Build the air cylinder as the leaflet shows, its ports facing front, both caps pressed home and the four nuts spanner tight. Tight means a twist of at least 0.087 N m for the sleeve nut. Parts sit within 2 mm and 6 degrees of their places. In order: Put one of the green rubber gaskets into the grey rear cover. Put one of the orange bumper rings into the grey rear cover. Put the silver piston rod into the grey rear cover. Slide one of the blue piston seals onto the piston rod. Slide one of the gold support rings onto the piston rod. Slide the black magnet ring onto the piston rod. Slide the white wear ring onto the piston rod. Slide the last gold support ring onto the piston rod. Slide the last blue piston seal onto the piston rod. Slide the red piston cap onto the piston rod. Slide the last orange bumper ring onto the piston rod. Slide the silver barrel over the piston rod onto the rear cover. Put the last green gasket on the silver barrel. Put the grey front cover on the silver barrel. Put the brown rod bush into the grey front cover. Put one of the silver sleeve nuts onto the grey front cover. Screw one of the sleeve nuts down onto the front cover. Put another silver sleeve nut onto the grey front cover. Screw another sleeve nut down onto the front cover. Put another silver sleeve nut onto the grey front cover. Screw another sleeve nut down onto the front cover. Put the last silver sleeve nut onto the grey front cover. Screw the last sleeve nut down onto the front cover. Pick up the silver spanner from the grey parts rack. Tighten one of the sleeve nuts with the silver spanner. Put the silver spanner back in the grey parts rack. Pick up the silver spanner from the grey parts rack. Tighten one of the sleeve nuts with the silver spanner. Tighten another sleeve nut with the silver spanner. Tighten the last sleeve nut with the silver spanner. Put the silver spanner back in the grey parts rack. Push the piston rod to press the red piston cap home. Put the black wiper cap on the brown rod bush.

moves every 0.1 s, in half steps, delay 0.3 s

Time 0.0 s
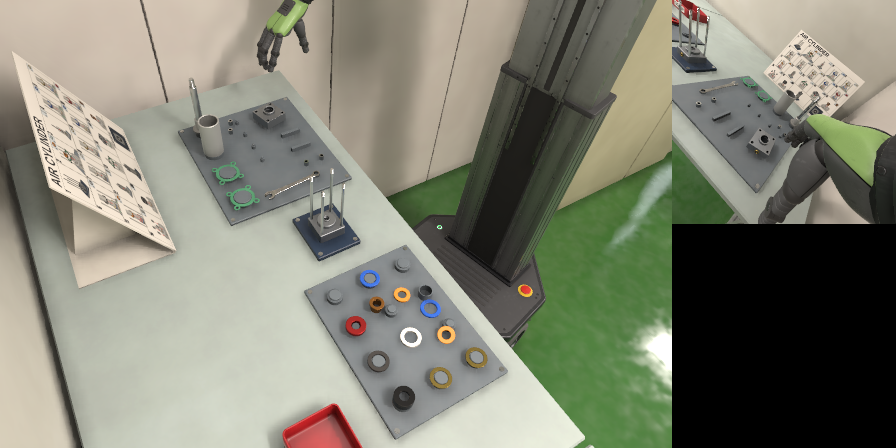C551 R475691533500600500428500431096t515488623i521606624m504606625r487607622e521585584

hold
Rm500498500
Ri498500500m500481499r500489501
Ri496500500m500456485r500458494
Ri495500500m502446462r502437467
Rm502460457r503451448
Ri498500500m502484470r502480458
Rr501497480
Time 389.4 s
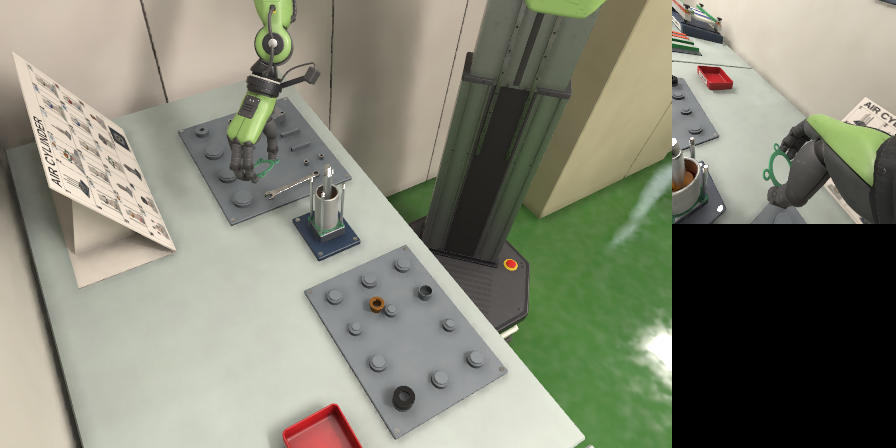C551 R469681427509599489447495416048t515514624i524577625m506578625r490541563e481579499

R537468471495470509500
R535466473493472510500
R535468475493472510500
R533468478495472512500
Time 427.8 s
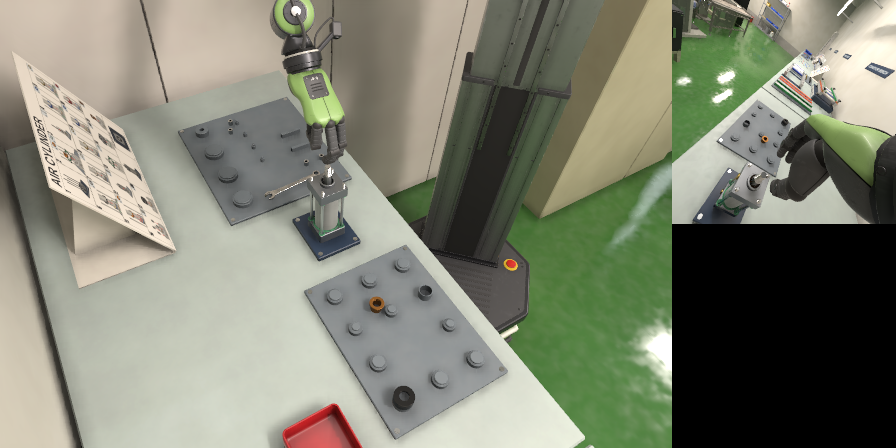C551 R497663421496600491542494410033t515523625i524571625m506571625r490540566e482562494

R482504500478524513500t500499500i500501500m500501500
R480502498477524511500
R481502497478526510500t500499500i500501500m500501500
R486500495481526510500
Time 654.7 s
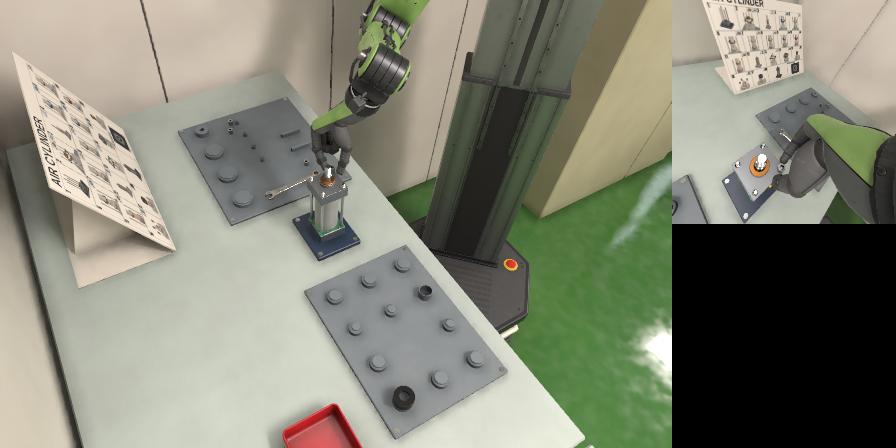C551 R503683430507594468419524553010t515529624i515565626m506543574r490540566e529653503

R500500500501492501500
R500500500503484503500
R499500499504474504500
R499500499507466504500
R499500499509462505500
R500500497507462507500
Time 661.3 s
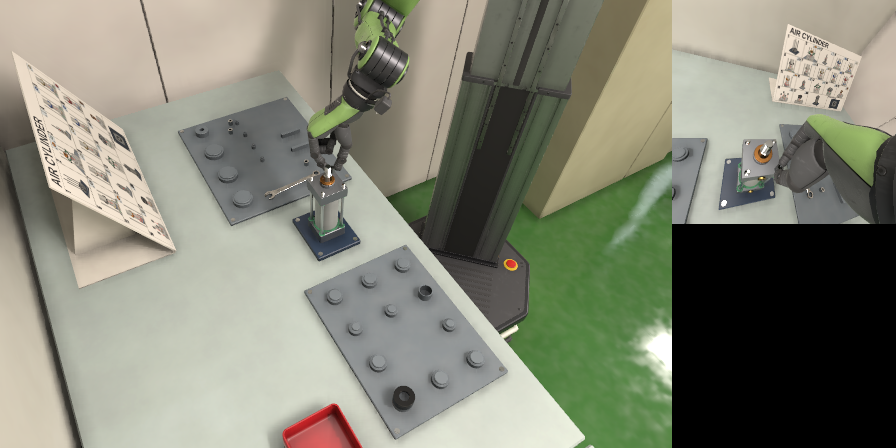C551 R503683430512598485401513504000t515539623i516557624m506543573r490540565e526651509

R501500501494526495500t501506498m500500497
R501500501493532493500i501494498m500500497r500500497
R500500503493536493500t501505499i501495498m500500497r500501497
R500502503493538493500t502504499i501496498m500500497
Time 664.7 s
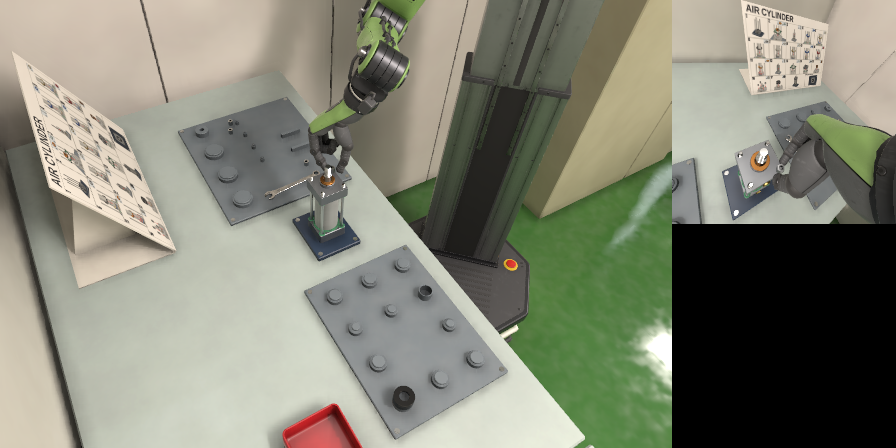C551 R503683430512596476406518529007t515531624i515562625m507544574r490540566e527651506

R501500496509462508500
R500500494508462510500
R501500496508462510500
R503500494508462510500
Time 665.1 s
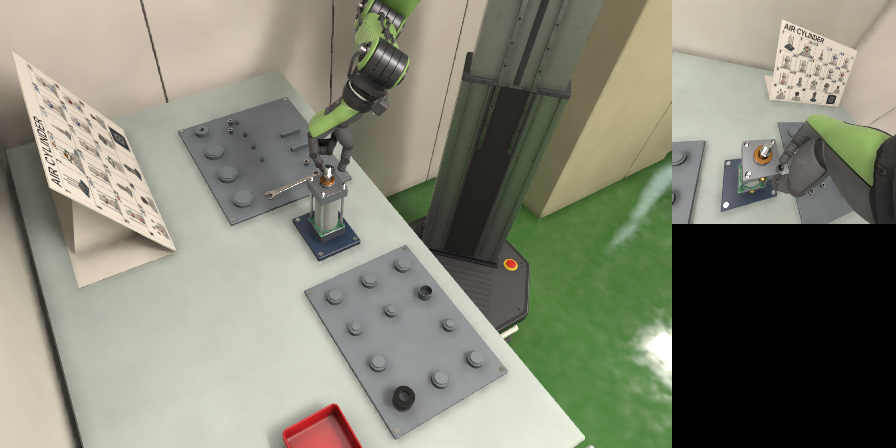C551 R503682430512598485401512503009t515530625i516564626m506544575r490540566e526650509

R502500491508462510500
R504500490508462510500
R504500490508464510500
R505500488508470510500
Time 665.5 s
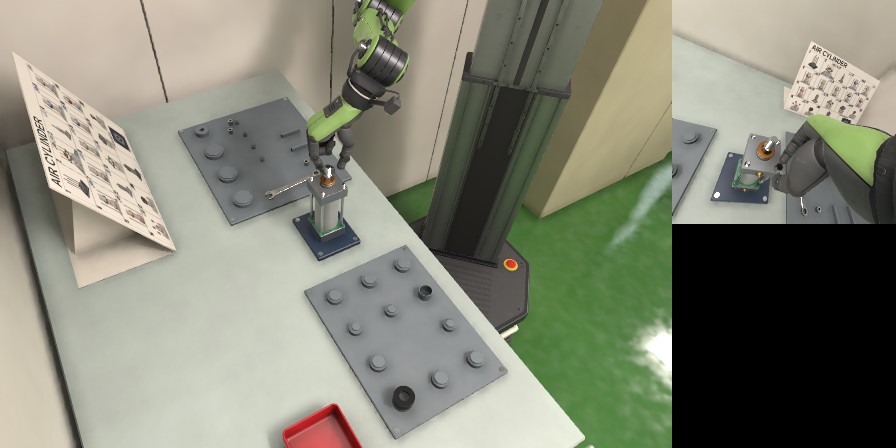C551 R502683431508600495403506476009t515530625i515564626m507544575r490540566e525649512

R505502488505476507500
R507502490t500505500i501494500
R503502500501496501500t500506500i500494500
hold
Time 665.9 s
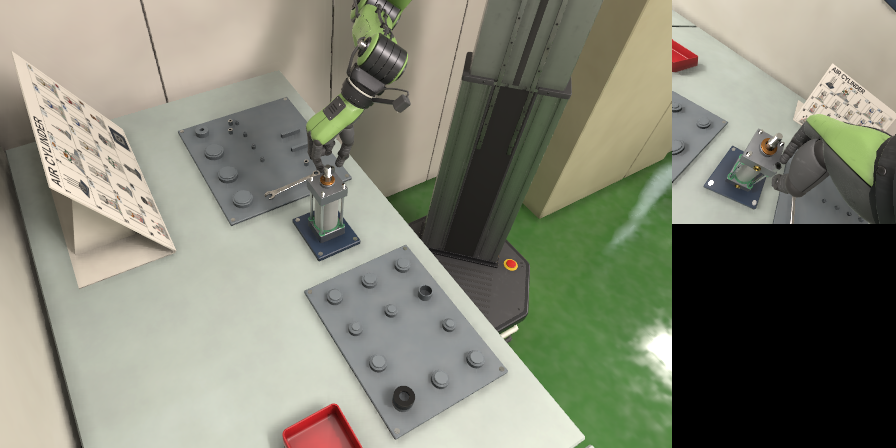C551 R502682431502600501410502456009t515530625i515564626m507543574r490540566e525649514

Rt500505498i500494498m500500499
R501502499500502500500t500501500i500499500
R501502499498508496500
R501502501497518495500t500501499i500498499
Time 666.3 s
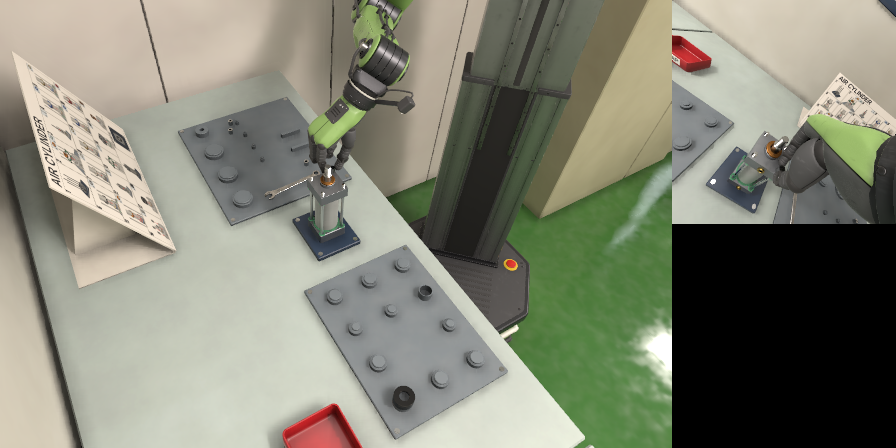C551 R502682430500600503413501451001t515535625i516558626m506544575r490540566e525649514

R500502503494526492500t500508497i501492497m500500498r500500498
R499502501491534489500i502491498m500500497r500500497
R499502501491536489500t501508498i502492497m500500497r500500497
R500502503491538489500t502509497i502490496m500500497r500500497
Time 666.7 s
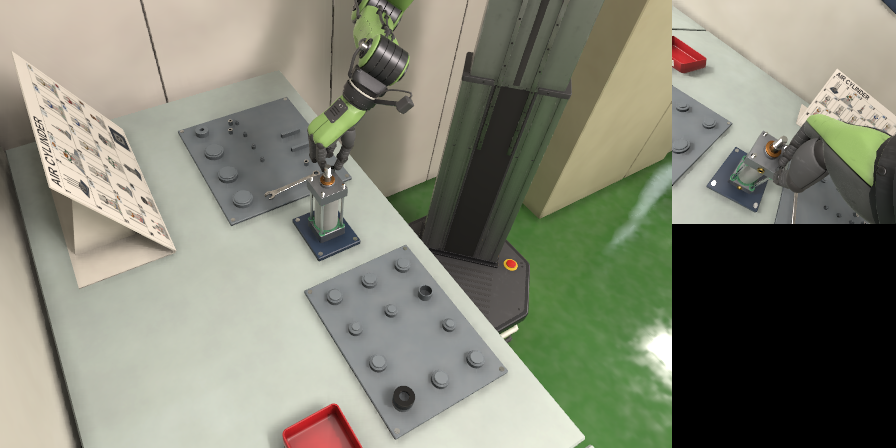C551 R503682430503600501409503458000t515536624i516557625m506544574r490540565e525649513

R499502504491538492500t502507498i501492497m500500497r500500497
R499500504491538492500t501505499i500493498m500500497r500500497
R499500504491538492500t501505499i500494498m500500497r500501497
R502500504491538492500t500503499i500496498m500500497
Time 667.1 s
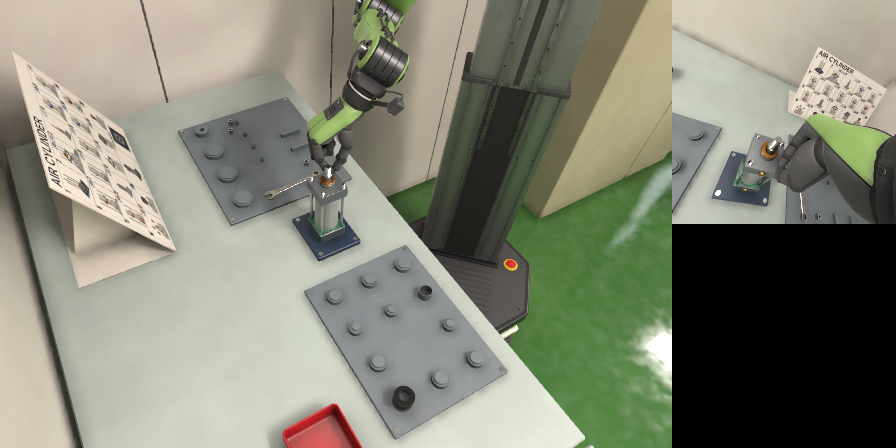C551 R503683430510599492402508483000t515540623i517554625m507544570r490540561e526650510

R502502507493538493500t499501500i500497499m500500497r500501499
R502502507493538493500t498500500i500498500m500500499r500501500
R503502505493538493500t499500500i500499500m500500502r500500502
R504502504493538493500m500500503r500500503
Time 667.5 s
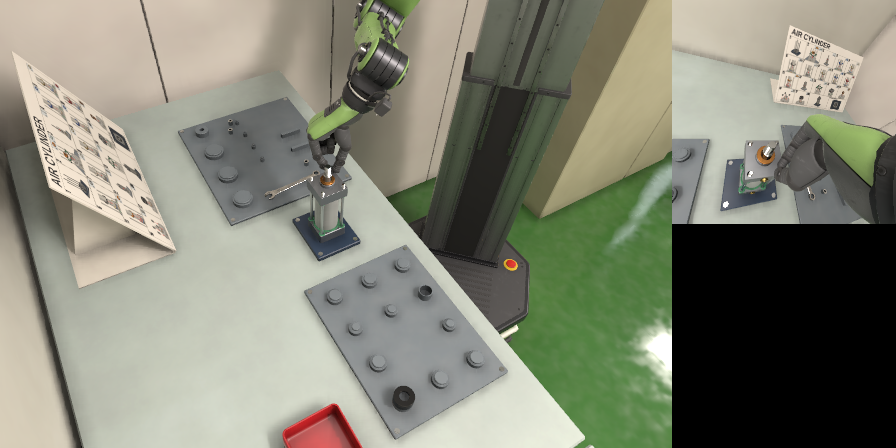C551 R502683430512598482401514509000t516540623i516554625m507544566r490541558e527651508

R503504503493538493500t500501500m500499503r500499503
R503506500494538495500t500501500i500499500m499499502r500499503
R503510500497532495500m499499502
R503512497498524496500i500500499r500500502
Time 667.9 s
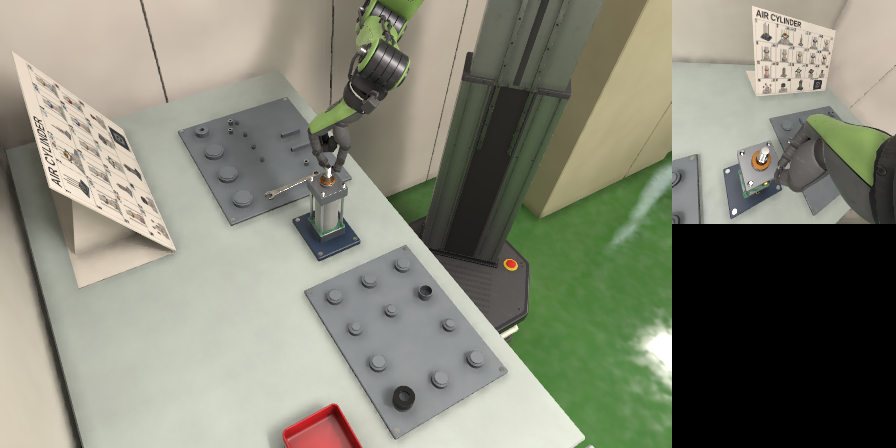C551 R503682430511596474407519532000t515537624i516556625m507544568r490541560e528651506

R503510497499514499500t500498500i500501499m500499501
Rt500495501i499503500m500499502r500500502
R500508497500500500500t500494500i499505500m500499502r500500503
Rt500495500i499504500
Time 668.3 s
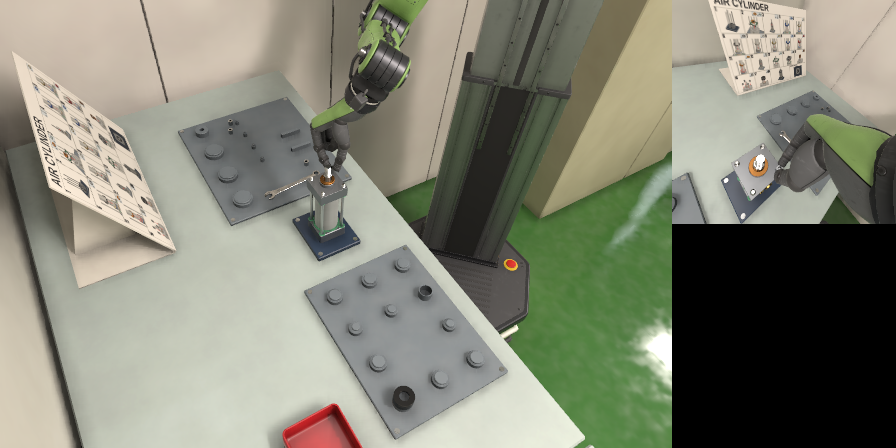C551 R503682430507595468418524552000t515537624i516558626m506544572r490540563e529652503

hold
hold
hold
R500498500500498500500
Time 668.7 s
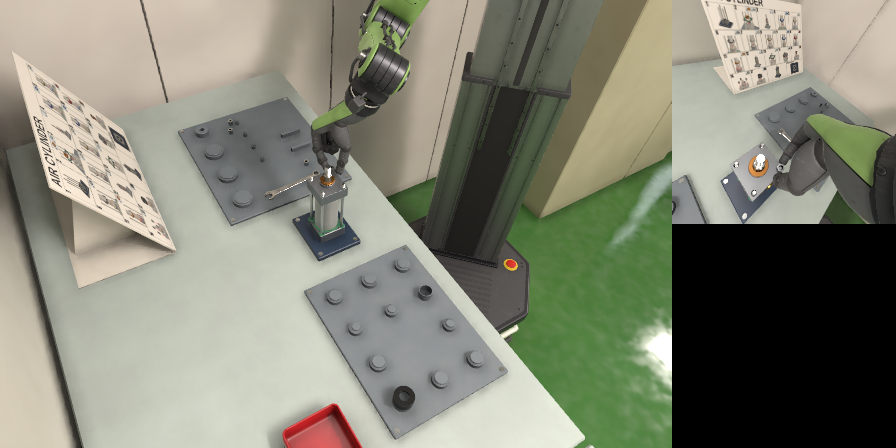C551 R503683430507594468419524553007t515531624i515563625m506543574r490541566e529653503

R500498500501492501500
R500498500503482503500
R499500499504472504500
R499500499506464505500
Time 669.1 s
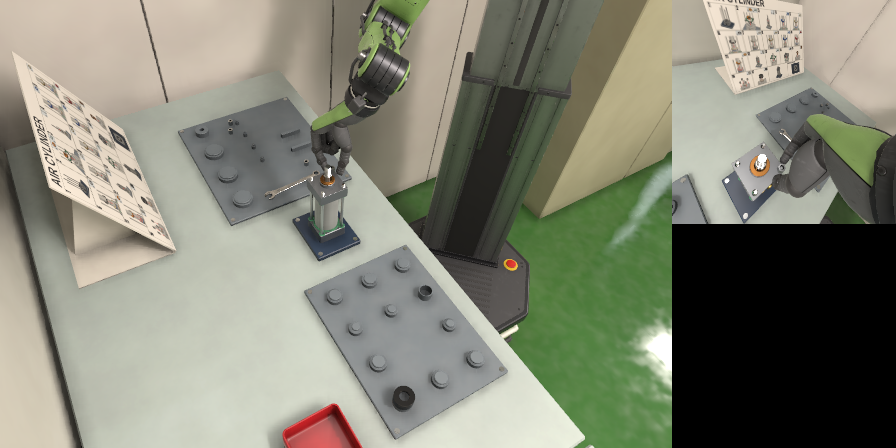C551 R503683430507595468418524551008t515530624i515564625m506543574r490541566e529652503

R500498497509462505500
R501498499509462505500
R500500497507462507500
R500500497507462507500
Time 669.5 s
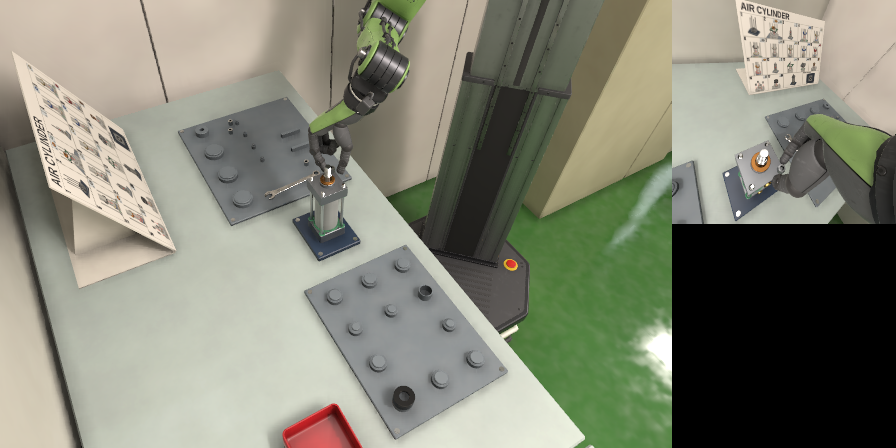C551 R503683430511596474408520535008t515530624i515564625m506543574r490541566e528652505

R500500494509462508500
R501500496509462508500
R501500496508462510500
R503500494508462510500
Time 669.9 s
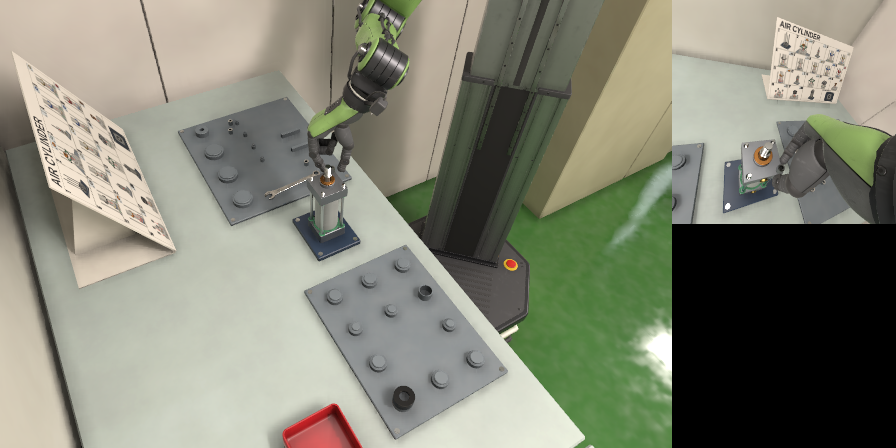C551 R502683430512598485401513506008t515530624i515563625m506543574r490541566e527651508

R502500491508462510500
R502500491508462510500
R504500490508462510500
R504500490508464510500
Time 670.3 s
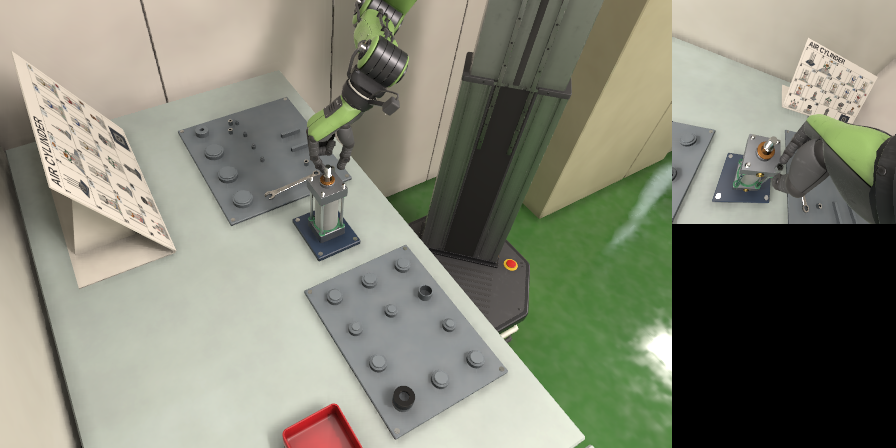C551 R502683431509599493402508483008t515530624i515564626m507543574r490541566e526650511

R505500488506470508500
R505500488505476507500
hold
hold
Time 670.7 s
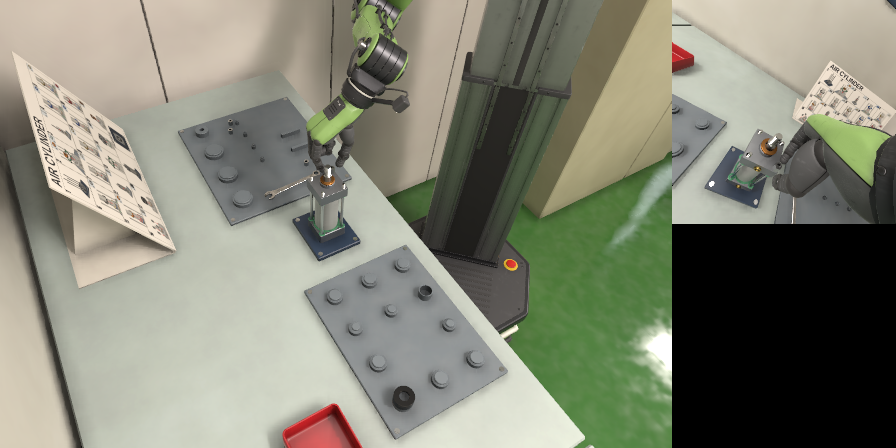C551 R502682430502600501410502456008t515530624i515564625m506543574r490541566e525649513

hold
R500502500500500500500t500505500i500495500
hold
Rt500505500i500495500
